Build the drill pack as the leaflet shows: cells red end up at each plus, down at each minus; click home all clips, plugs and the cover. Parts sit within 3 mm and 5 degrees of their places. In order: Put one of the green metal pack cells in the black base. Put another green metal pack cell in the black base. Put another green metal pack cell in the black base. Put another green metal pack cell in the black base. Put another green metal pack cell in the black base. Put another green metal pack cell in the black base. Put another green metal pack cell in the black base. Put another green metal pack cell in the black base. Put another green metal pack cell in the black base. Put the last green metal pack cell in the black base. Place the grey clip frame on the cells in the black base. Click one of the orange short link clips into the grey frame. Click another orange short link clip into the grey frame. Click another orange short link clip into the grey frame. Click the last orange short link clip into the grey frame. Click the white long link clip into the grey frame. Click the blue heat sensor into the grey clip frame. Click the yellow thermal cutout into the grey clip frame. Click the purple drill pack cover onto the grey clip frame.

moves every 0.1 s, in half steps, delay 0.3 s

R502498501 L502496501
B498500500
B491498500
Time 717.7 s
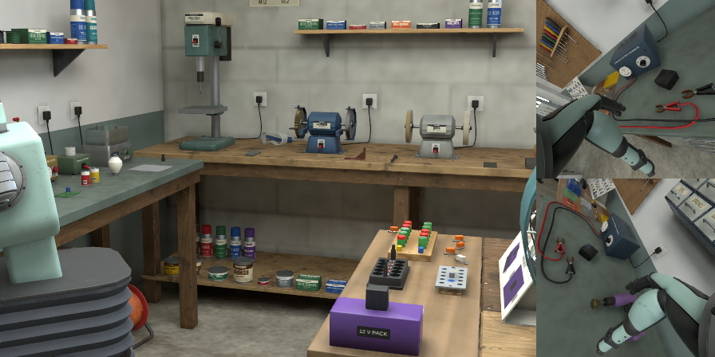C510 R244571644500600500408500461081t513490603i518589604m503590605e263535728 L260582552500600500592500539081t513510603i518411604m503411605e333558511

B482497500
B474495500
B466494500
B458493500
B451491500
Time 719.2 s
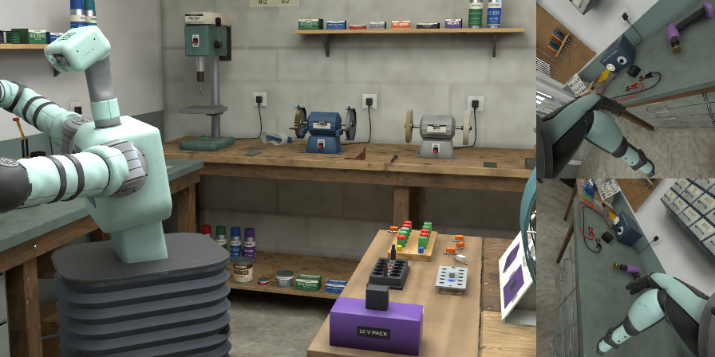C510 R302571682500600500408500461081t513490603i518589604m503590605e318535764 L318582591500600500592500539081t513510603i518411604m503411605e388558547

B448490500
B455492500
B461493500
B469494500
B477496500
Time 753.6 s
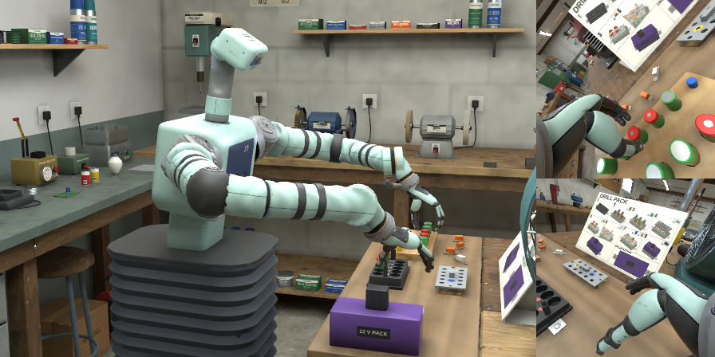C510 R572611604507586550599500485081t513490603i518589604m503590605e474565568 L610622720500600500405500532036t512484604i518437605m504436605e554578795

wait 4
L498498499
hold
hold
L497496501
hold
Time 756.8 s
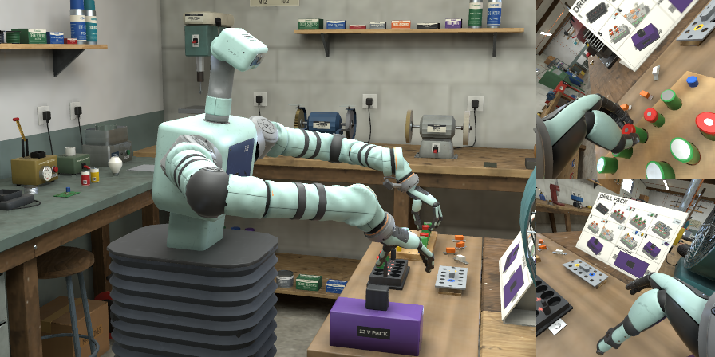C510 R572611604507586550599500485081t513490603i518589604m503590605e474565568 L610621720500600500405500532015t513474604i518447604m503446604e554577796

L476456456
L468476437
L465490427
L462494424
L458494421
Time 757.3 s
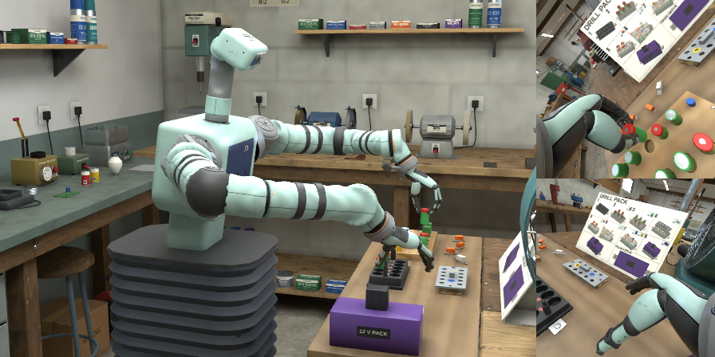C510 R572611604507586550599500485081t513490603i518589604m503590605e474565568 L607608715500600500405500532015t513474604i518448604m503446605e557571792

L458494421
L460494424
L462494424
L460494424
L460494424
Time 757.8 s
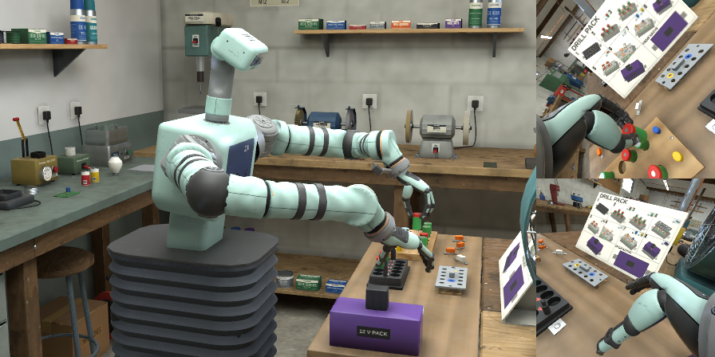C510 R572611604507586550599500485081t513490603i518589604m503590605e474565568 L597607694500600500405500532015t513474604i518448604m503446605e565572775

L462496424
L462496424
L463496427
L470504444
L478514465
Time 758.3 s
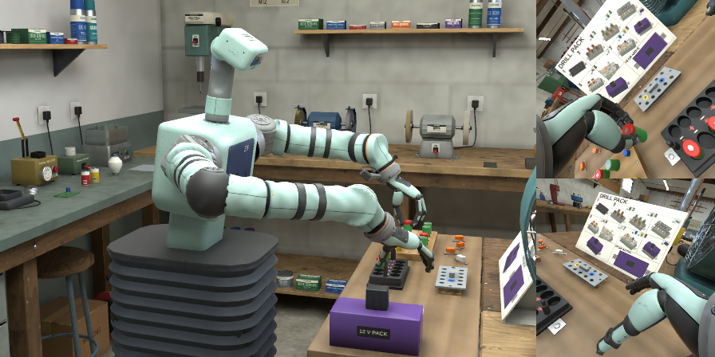C510 R572611604507586550599500485081t513490603i518589604m503590605e474565568 L587607672500600500405500531015t513474604i518448604m503446605e568571754

L489518484
L495522496
L499522504
L499522504
L497522501
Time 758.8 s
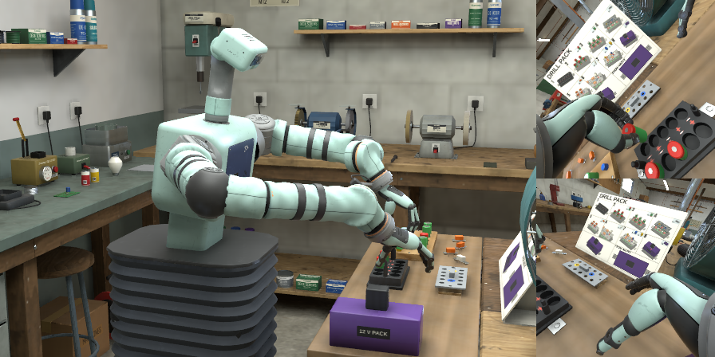C510 R572612604507586550599500485081t513490603i518589604m503590605e474565568 L580610658500600500405500531014t513474604i518448604m503446605e567572740

L497520501
L499510502
hold
L497498503
hold
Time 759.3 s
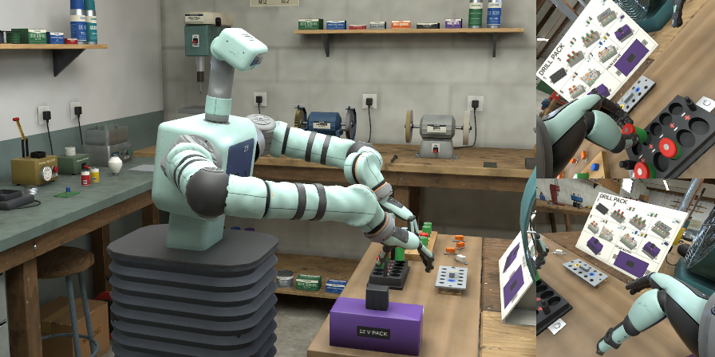C510 R572611604507586550599500485081t513490603i518589604m503590605e474565568 L580617657500600500405500532014t513474604i518448604m503446605e566576740

hold
L499500502503500499500
L499504502505500497500
L497504503503500497500
L497502503503500497500
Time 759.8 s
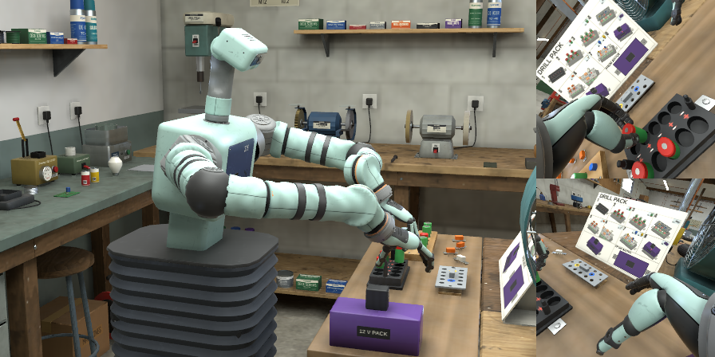C510 R572611604507586550599500485081t513490603i518589604m503590605e474565568 L580617657500600500405500532014t513474604i518448604m503446605e566577740

L499500504
hold
hold
hold
hold
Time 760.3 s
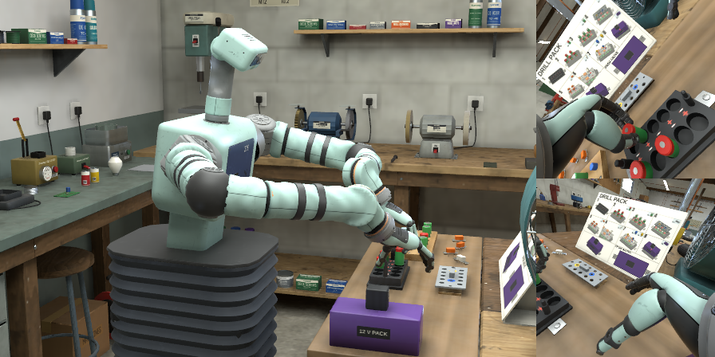C510 R572611604507586550599500485081t513490603i518589604m503590605e474565568 L580619658502600503405501532014t513474604i518448604m503446605e566577739

hold
L499498504
Li500510497m500507497
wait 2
L497498501
L497500501
L497502501
L497506503
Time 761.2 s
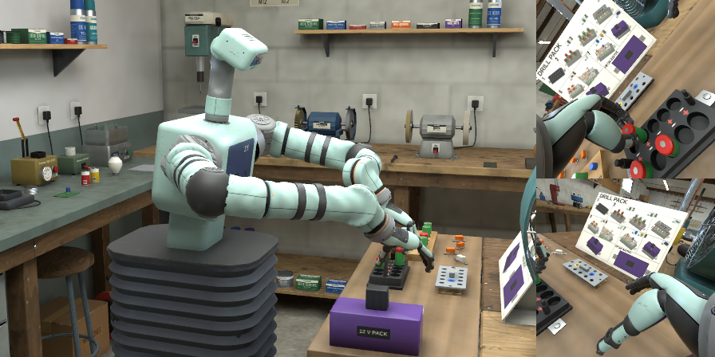C510 R572611604507586550599500485081t513490603i518589604m503590605e474565568 L580619658502600503405501532014t513474604i519448605m503446605e566577739

L497508503
L499508504
L499508502
L497508501
L497504503
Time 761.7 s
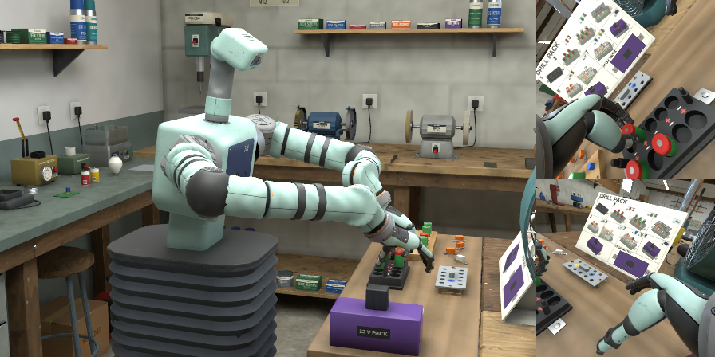C510 R572612604507586550599500485081t513490603i518589604m503590605e474565568 L580621658502600503405501532014t513474604i519448605m503446605e565578739

hold
L499496502
hold
Lt501488496i499507498m501506498
Lt500496499i499502499m500502499
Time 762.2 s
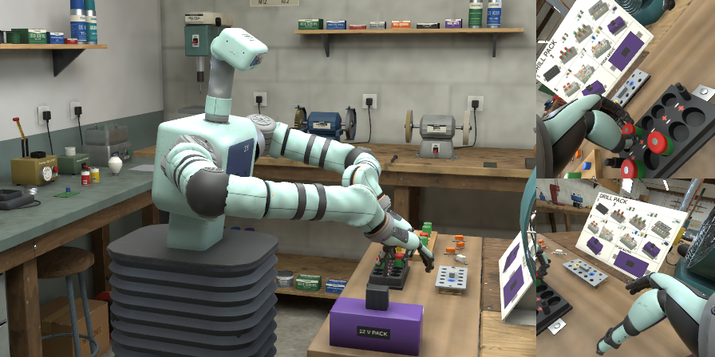C510 R572611604507586550599500485081t513490603i518589604m503590605e474565568 L580624658502600503405501532014t513474604i519448605m503446605e565580739

Lt500501500i500499500m500499500
Lt500501500i500499500m500499500
Lt500501500i501498500m500498500
Lt500501500
Li500499500
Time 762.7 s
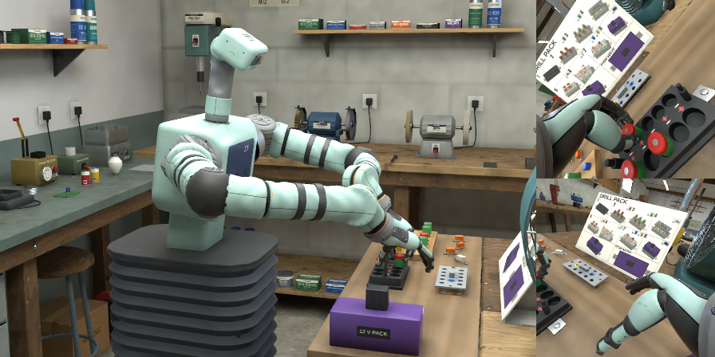C510 R572611604507586550599500485081t513490603i518589604m503590605e474565568 L580624658502600503405501532016t513475604i518447605m503445605e565580739

L497490503
L497480503m500501500
L499464502
L499456502
L497470503t500501500i500499500m500499500
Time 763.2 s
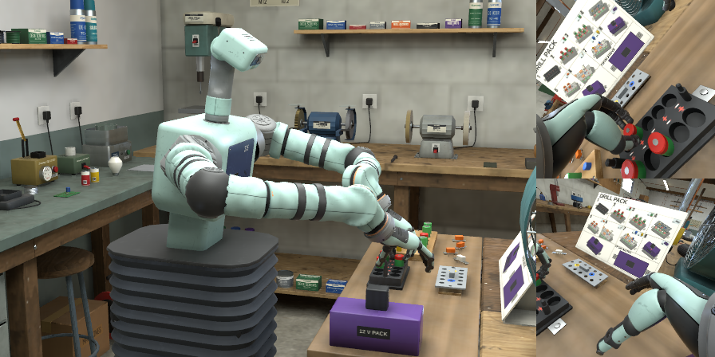C510 R572612604507586550599500485081t513490603i518589604m503590605e474565568 L580623658502600503405501532020t513476604i519445605m503443605e565579739

L497488503t500502500
Li499498500
hold
L502494507
L511482525m501500500
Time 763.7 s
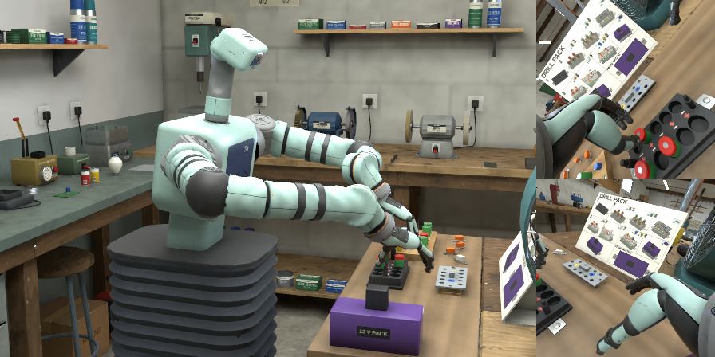C510 R572611604507586550599500485081t513490603i518589604m503590605e474565568 L579616658502600503405501532021t512477604i519444605m503443605e566575738

L521474545t500501500i500499500m501499500
L528482564
L535496574t500503500i500498500m500497500
L538502578497500501500
L538504578t500503500i500497500m500497500
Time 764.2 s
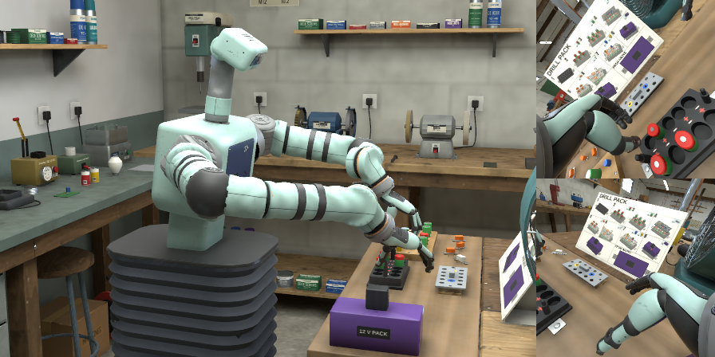C510 R572611604507586550599500485081t513490603i518589604m503590605e474565568 L583613664502600503405501532023t512479604i518443605m504443605e567574744

L538502578499498502500
L538504578499498502500t500502500i500497500m500498500
L538504578497500501500
L538502578t501503500i500498500m500498500
L537502580499500502500
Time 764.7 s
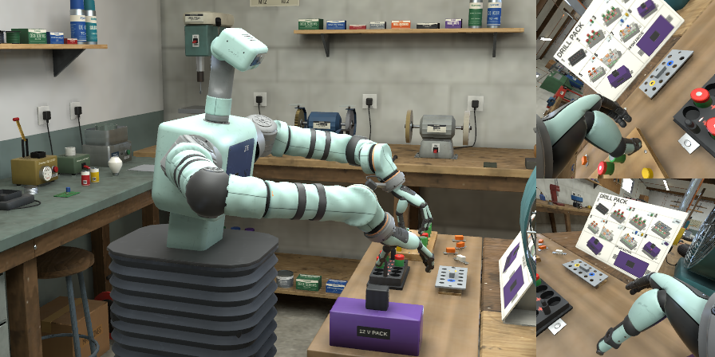C510 R572611604507586550599500485081t513490603i518589604m503590605e474565568 L594614685501600502405500531030t512482604i518440605m504439605e567575765

L536504575
L529510560498500499500
L519518544
L510524527
L504526512
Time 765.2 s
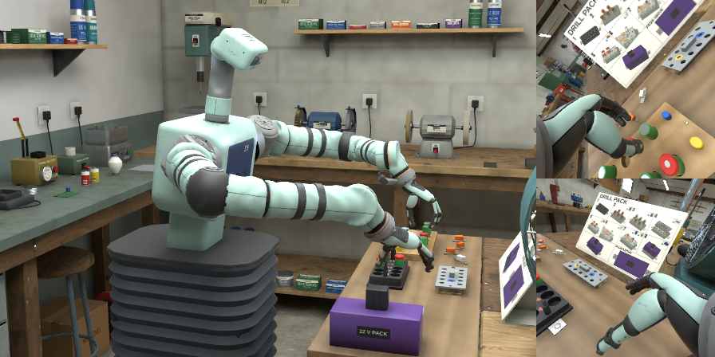C510 R572611604507586550599500485081t513490603i518589604m503590605e474565568 L604616706500600500405500532035t513484604i518437605m504437605e561574784

L501520504
L497514501
L496510499
L496508499
L497504501
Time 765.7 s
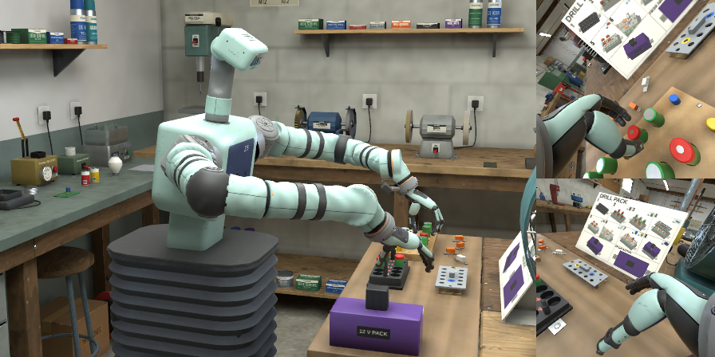C510 R572611604507586550599500485081t513490603i518589604m503590605e474565568 L607623711500600500405500532035t513485604i518437605m504437605e558577789

hold
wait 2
Lt500495500i500504500m500504500
hold
Lm500504500
Lt500496500i500504500m500504500
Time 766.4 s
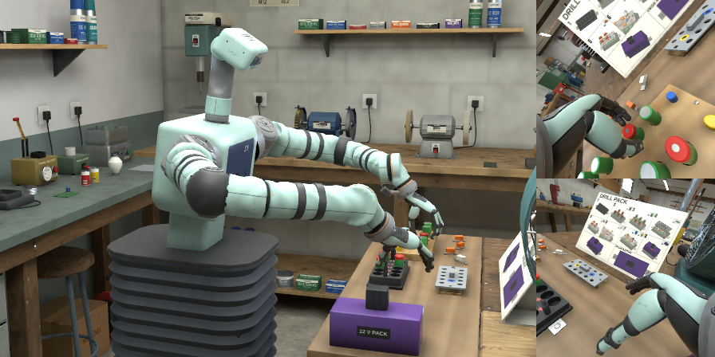C510 R572611604507586550599500485081t513490603i518589604m503590605e474565568 L606625711500600500405500532035t513485604i518437605m504437605e558579789

Li500504500m500504500
Lt500497500i500504500m500504500
Lt500497500i500504500m500504500
Lt500497500i500504500m500504500
Lt499497500i500504500m500504500
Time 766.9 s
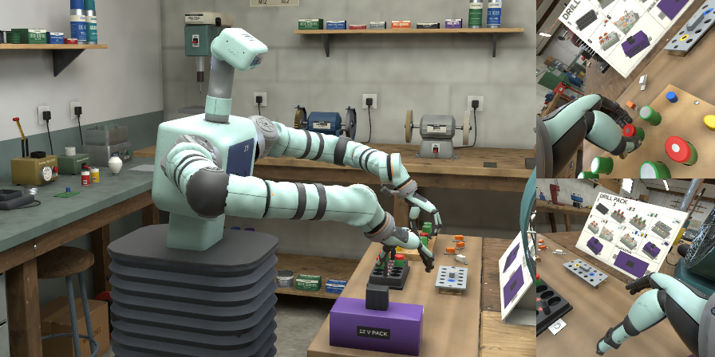C510 R572611604507586550599500485081t513490603i518589604m503590605e474565568 L606625711500600500405500532022t513478604i518444605m504444605e558578789

Lt499501500i500504500m500499500
Lt500497499i500501499m500501499
Lt501489497i500505498m500503498
Lt502482495i499508497m500506498
Lt501487497i499507498m500504499
